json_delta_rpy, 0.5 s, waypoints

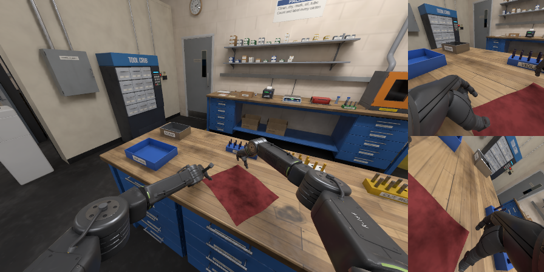R 699 -410 923, 3 -17 -99, 98 20 0, 45, tips 13 0 106, 13 77 106, 5 37 63, -9 34 56, -18 33 50. L 659 -187 921, 11 -62 -78, -98 -19 1, 30, tips 13 -10 105, 13 -68 105, 5 -37 63, -8 -34 56, -18 -33 50. Camera 144 -27 1431, 86 -23 -46, -26 -96 0

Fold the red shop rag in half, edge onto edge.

{"right": {"position": {"x": 6.7, "y": 10.9, "z": -16.5}, "rotation": {"roll": 0.1, "pitch": 0.2, "yaw": 3.0}, "grip": 0.31, "thumb": {"thumb_x": 1.2, "thumb_y": 15.9, "thumb_z": -0.9}, "index": {"index_x": 1.0, "index_y": -19.6, "index_z": -1.1}, "middle": {"middle_x": 0.0, "middle_y": 0.0, "middle_z": -2.0}, "ring": {"ring_x": 0.0, "ring_y": 0.0, "ring_z": -1.0}, "little": {"little_x": 0.0, "little_y": 0.0, "little_z": -1.0}}, "left": {"position": {"x": -3.0, "y": 3.4, "z": -16.2}, "rotation": {"roll": -0.2, "pitch": 0.3, "yaw": 1.9}, "thumb": {"thumb_x": 0.1, "thumb_y": -0.1, "thumb_z": 0.0}, "index": {"index_x": 0.0, "index_y": -0.1, "index_z": 0.0}, "middle": {"middle_x": 0.7, "middle_y": 0.0, "middle_z": 0.1}, "ring": {"ring_x": -0.2, "ring_y": 0.6, "ring_z": -0.6}, "little": {"little_x": 0.6, "little_y": 0.0, "little_z": -0.3}}}
